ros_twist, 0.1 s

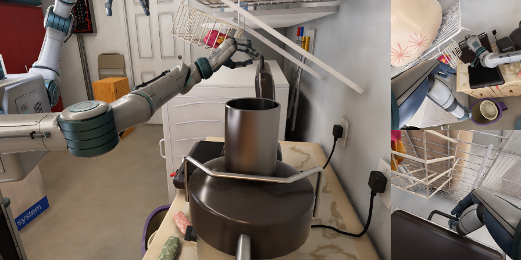R 762 26 418, 96 11 -27, 29 -11 95, 11, tips 15 34 122, 21 59 122, 4 62 123, -12 61 120, -28 63 108. L 408 146 561, 0 0 -100, -100 -3 0, 93, tips 15 10 122, 21 -103 119, 4 -105 123, -13 -106 119, -28 -102 98. Camera 490 -742 479, 12 93 -34, 99 -14 -3

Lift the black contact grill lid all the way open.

right_twist: {linear: {x: 0.010, y: -0.011, z: -0.008}, angular: {x: 0.00, y: 0.00, z: 0.00}}
right_gripper: {position: 0.004}
right_thumb: {thumb_x: 0.001, thumb_y: 0.020, thumb_z: -0.007}
right_index: {index_x: 0.000, index_y: -0.027, index_z: -0.011}
right_middle: {middle_x: 0.000, middle_y: -0.024, middle_z: 0.001}
right_ring: {ring_x: 0.000, ring_y: -0.014, ring_z: 0.000}
right_little: {little_x: 0.000, little_y: -0.014, little_z: 0.000}
left_twist: {linear: {x: 0.000, y: 0.000, z: 0.000}, angular: {x: 0.00, y: 0.00, z: 0.00}}
left_gripper: {position: 0.093}
left_thumb: {thumb_x: 0.000, thumb_y: 0.000, thumb_z: 0.000}
left_index: {index_x: 0.000, index_y: 0.000, index_z: 0.000}
left_middle: {middle_x: 0.000, middle_y: 0.000, middle_z: 0.000}
left_ring: {ring_x: 0.000, ring_y: 0.000, ring_z: 0.000}
left_little: {little_x: 0.000, little_y: 0.000, little_z: 0.000}
